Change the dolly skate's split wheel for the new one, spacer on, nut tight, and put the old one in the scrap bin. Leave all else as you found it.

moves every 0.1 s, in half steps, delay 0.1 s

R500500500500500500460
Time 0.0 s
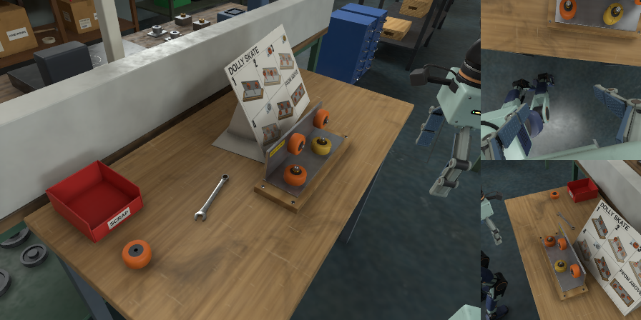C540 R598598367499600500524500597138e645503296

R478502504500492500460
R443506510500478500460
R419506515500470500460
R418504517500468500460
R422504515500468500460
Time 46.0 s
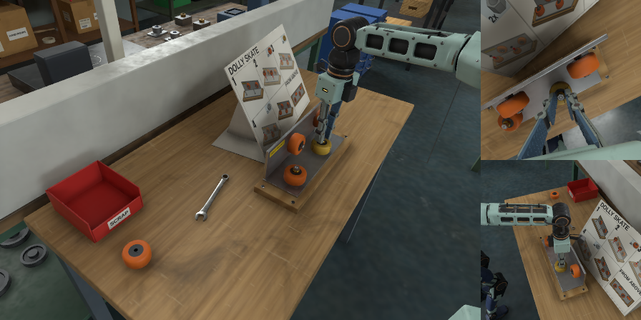C540 R568629437499600501588500548021e619552365

R500500500500606500500
R500500500500606500500
R500500500500606500500
R500498500500608500500
R500498500500606500500
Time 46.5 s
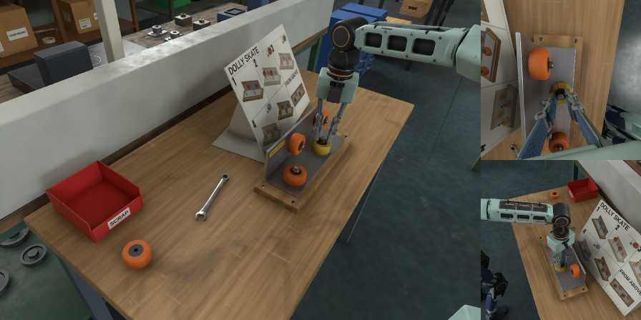C540 R568629437501600501587500451022e616548364

R500502500500606500500
R500500500502606501500e499494497
R498498499502608501500
R500500500500608500500e502500501
R500500500500606500500
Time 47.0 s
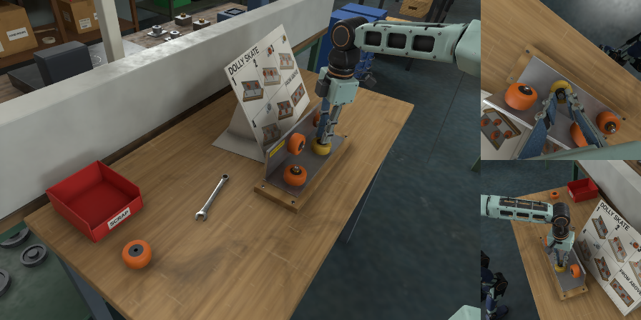C540 R568629436501600501506501400021e615546363

R500502500500608500500
R500500500500600500500
R500500500500564500500
hold
R500498500
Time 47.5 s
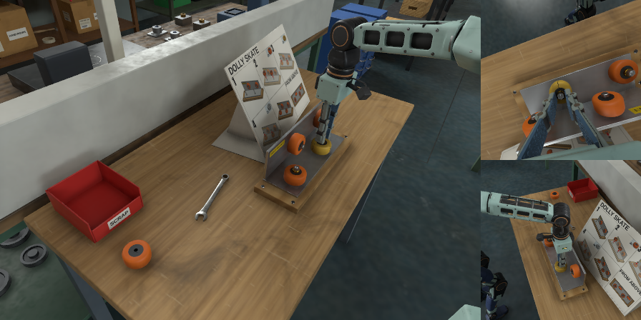C540 R568629436501600499434500425022e613544362

R500498500500500500500
R500500500
R500500500500500500486
hold
hold
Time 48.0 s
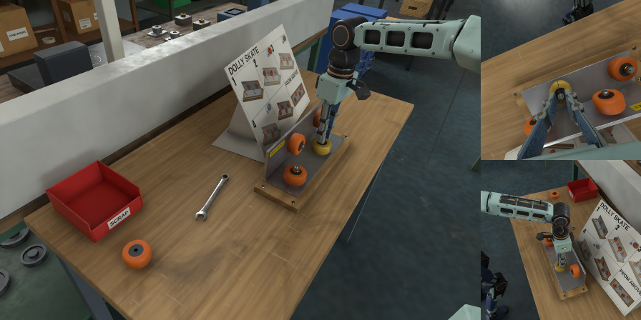C540 R568629436501600499434500425013e613544362

hold
hold
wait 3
R500500500500452500500
R500500500500402500500
R500500500500384500500
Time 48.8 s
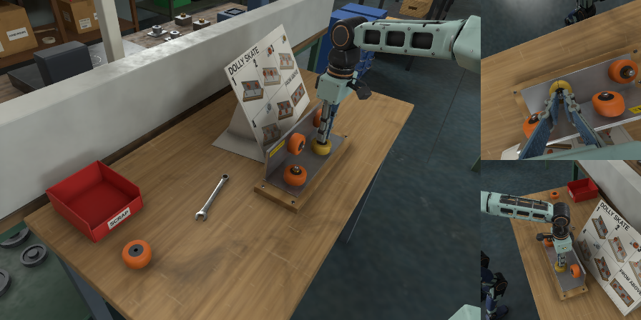C540 R568629436502600500454500411012e614545363

R500500500500384500500
R502500501499384502500
R501500503499386502500
R501500503500386500500
R499500502500384500500
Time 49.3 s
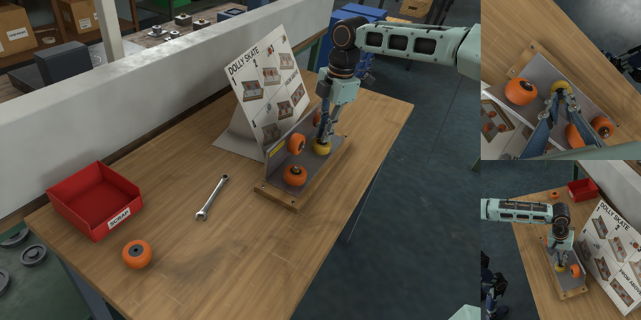C540 R568629436501600501557500418012e618550364

R501500503500384500500
R501500503500384500500
R499500504502384501500
R499500504502384501500
R499500504500384500500
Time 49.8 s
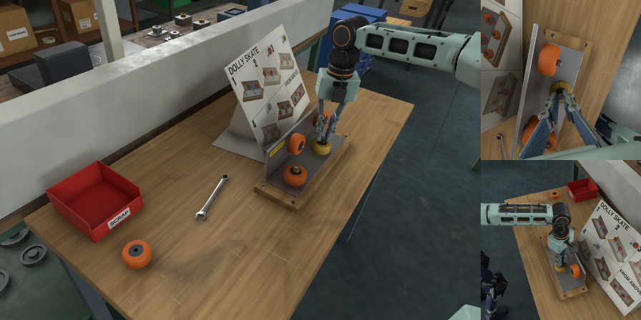C540 R568629436500600501599500513012e620554366

R499500504500386500500
R499500504502384501500
R498500503502384501500
R498502503500386500500
R498502503500384500500
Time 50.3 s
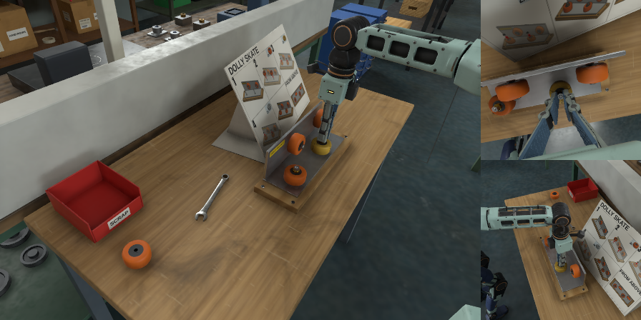C540 R568629436499600500535500594012e621558367

R498502503502382501500
R499502502502382501500
R498502503500384500500e500500500
R498502503500384500500
R498500503500384500500
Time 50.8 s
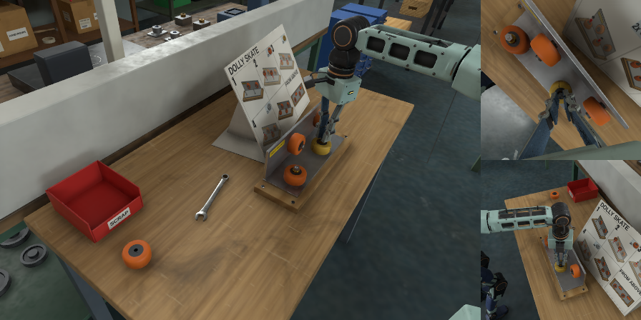C540 R568629436500600499433501574012e622560367

R499500502500392500500
R499500502502434501500
R501500503502476501500
hold
hold
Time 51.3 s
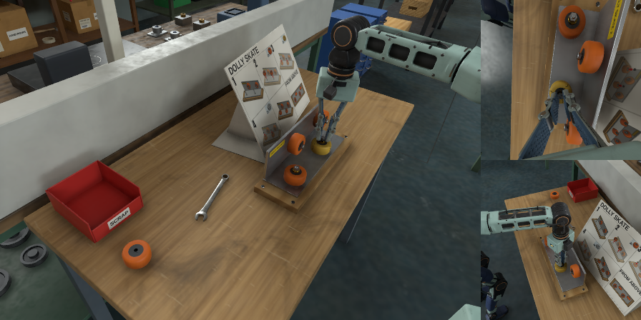C540 R568629436500600499402500519012e623561368

R501500503500502500514
R501500503500502500509
hold
hold
hold
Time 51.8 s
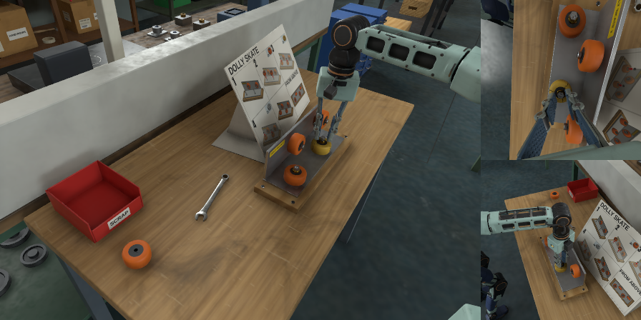C540 R568629436500600499402500520022e623561368

hold
R500500500500544500500
R500502500500590500500
R498502499500606500500
R498500499500606500500
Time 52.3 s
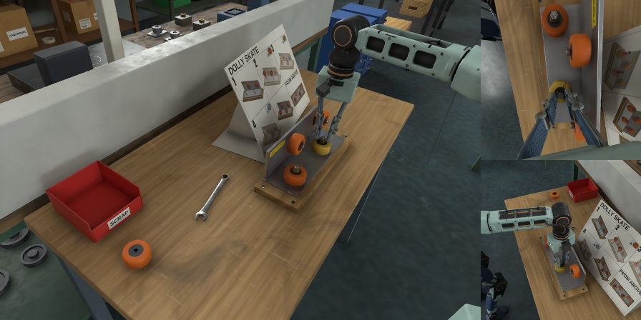C540 R568629436500600499419500559021e622559367

R500498500500606500500
R501500498500608500500
R500500500500606500500
R498500499500608500500
R500500500500608500500
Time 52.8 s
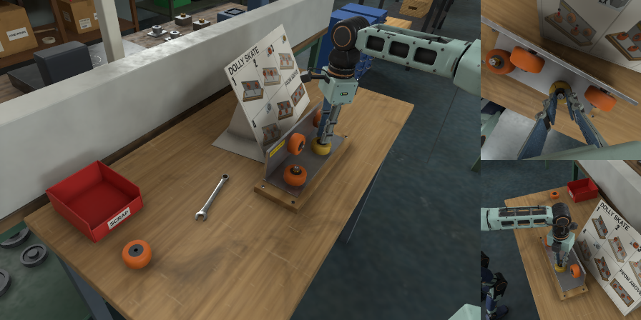C540 R567629437499600500506500600021e621556366

R500500500500608500500
R500500500500608500500
R500500500500608500500
R500500500500606500500
R500498500500608500500
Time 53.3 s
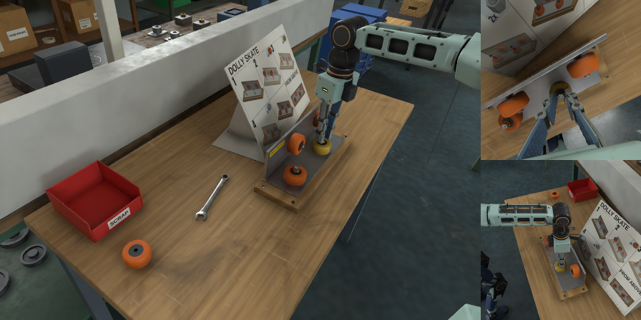C540 R568629437499600501588500548022e619552365

R500498500500608500500
R500500500502606501500
R500500500502606501500
R500500500500608500500
R500500500500606500500
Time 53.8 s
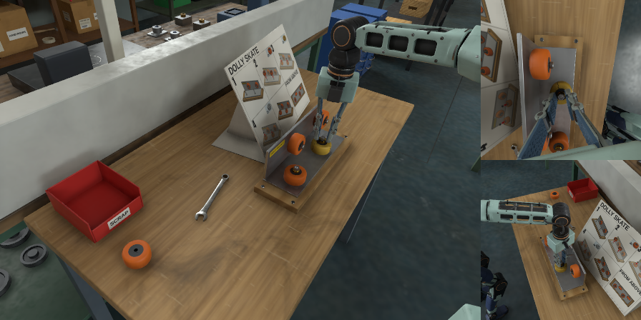C540 R568629437500600502587500452022e617548364

R499500502500606500500
R500500500500608500500
R500500500500606500500e492496497
R500500500500608500500
R500500500500608500500
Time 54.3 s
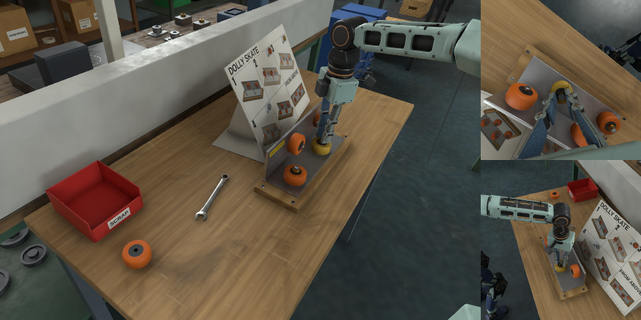C540 R568629436501600500506500400022e614546363

R500500500500608500500
R498500499500600500500
R500500500500562500500
hold
hold
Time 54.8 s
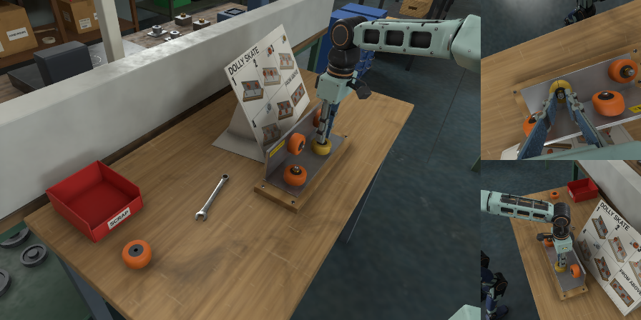C540 R568629436501600499434500425022e612544362

hold
R500500500500500500486
hold
hold
hold
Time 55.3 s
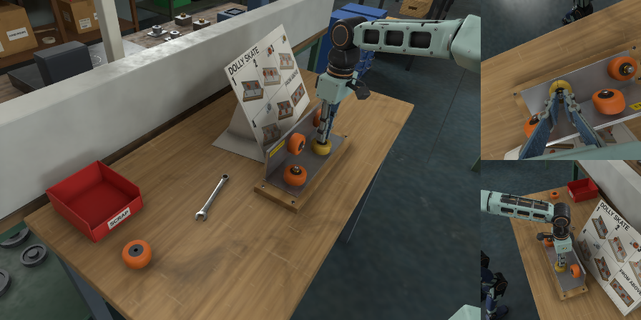C540 R568629436501600499434500425013e612544362

hold
hold
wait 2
R502500501500452500500
R502500501500402500500
R502500501502384501500
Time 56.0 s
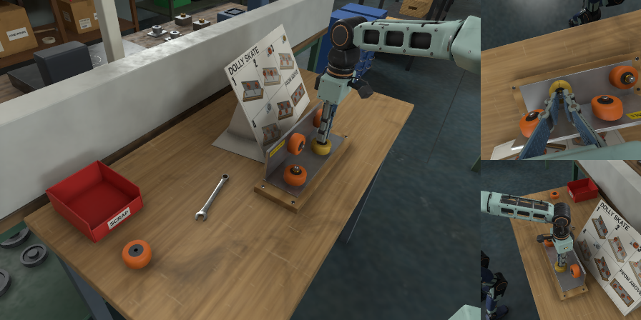C540 R568629436501600499463500407012e613545363

R502500501502384501500
R503498502500384500500
R502498504500384500500
R502498504500384500500
R502498504502384501500
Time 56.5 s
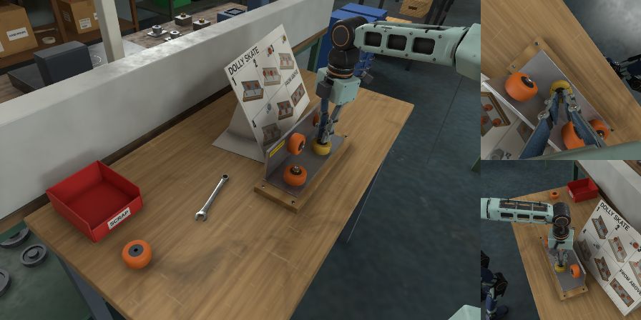C540 R568629436501600500565500424012e617549364

R502498504502382501500
R501498506502382501500
R501498506500386500500
R499498504502384501500
R499498504502384501500
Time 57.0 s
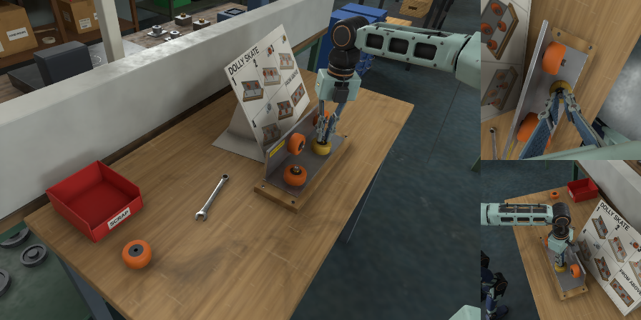C540 R568629436500600500597500523012e620554366

R499498504502382501500
R499498504502384501500
R497498505502384501500
R497498505502382501500
R498500503502382501500
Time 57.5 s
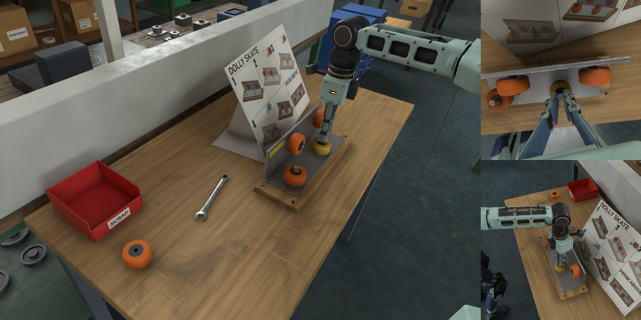C540 R568629436499600500525501597012e622557367

R496500502502382501500
R496500502500382500500
R497500501500384500500
R497500501500384500500e500500500
R497500501499384502500
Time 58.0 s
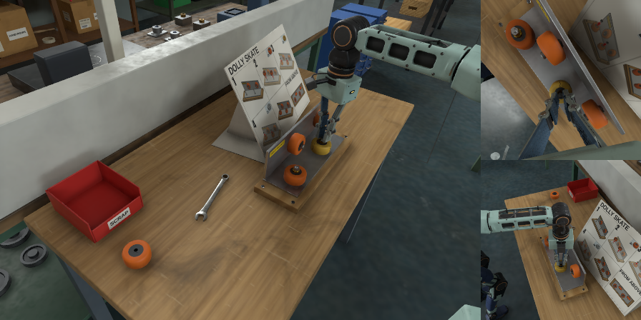C540 R568629436500600499425501566012e622560367

R497498501499390502500e500500500
R498498499500432500500
R498498499502476501500
hold
hold
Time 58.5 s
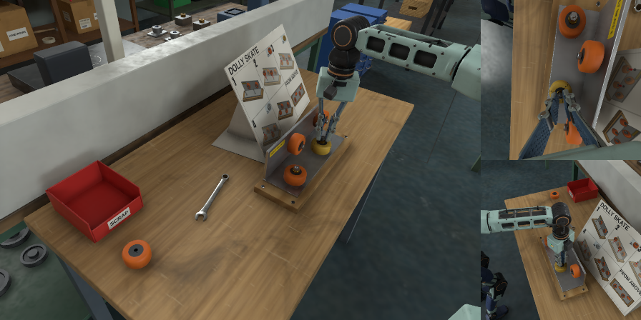C540 R568629436500600499402500520012e623560367

R500498500500500500514
R500498500500500500509
hold
hold
hold
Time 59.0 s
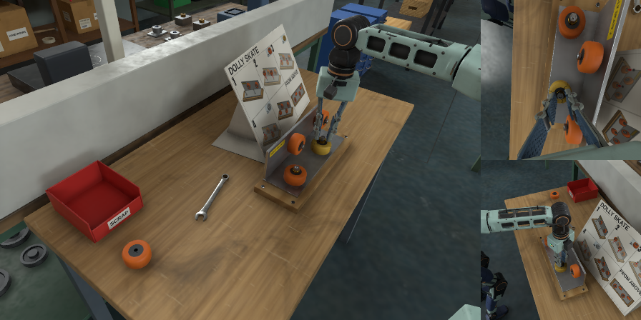C540 R568629436500600499402500520022e623560367

hold
R500502500500546500500
R500502500500590500500
R498500499500604500500
R498500499500606500500
R500500500500608500500
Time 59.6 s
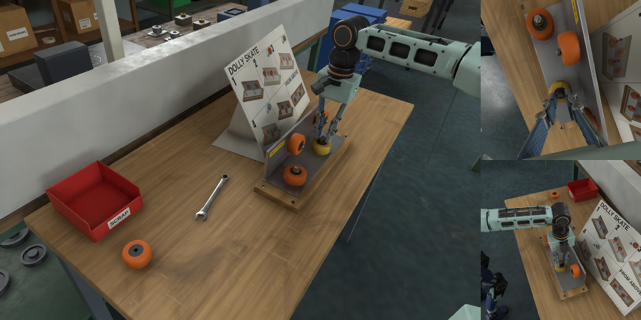C540 R567629436499600499432500573022e622557367

R500500500499608502500
R500498500500608500500
R499498502500606500500
R500498500500606500500
R503500499500608500500
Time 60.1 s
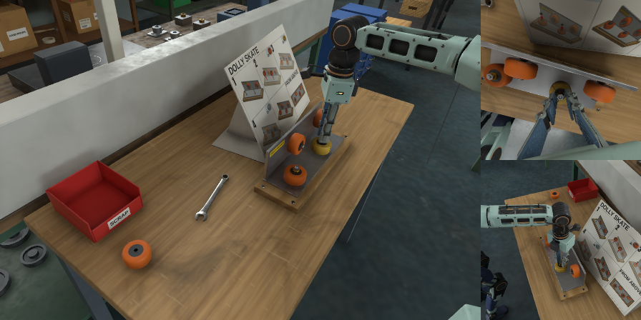C540 R567629437499600500526500597022e620554366

R500500500500608500500
R499500502500606500500
R499500502500608500500
R498502499499608502500
R500500500500606500500
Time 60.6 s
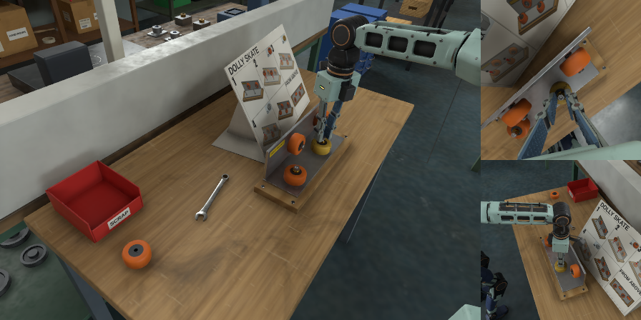C540 R568629437500600501596500529022e618550365

R501498498500606500500
R501498498500606500500
R500500500500608500500
R500500500500608500500
R501500498500608500500e496492495
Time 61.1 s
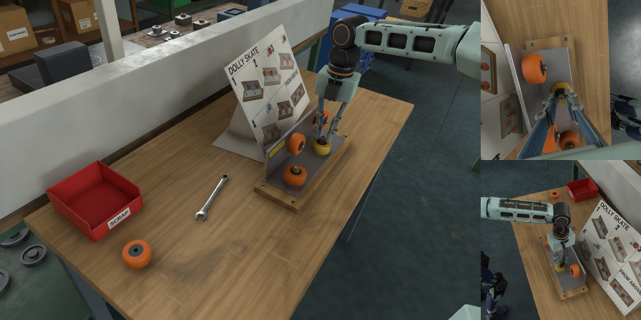C540 R568629437501600501576500435022e615547363

R500500500500608500500
R499500502500606500500e498498499
R499500502500606500500e503500499
R503500499500606500500
R501500498500608500500
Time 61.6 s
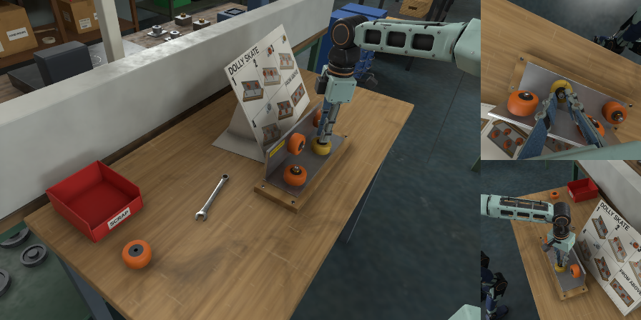C540 R568629436501600500486500401022e614546363

R498500499501600498500
R500500500501562498500
R502498501500522500500
hold
hold
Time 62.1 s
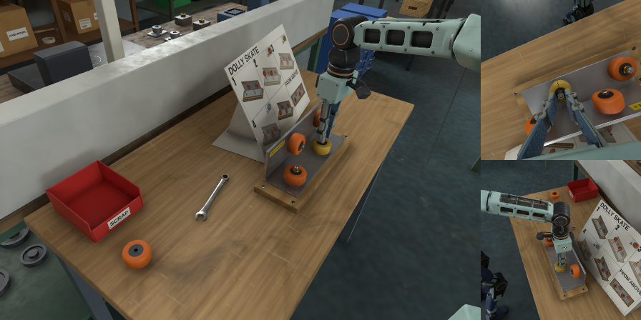C540 R568629436501600499433500425022e612544362

R498502499500500500486
hold
R500500500
hold
hold
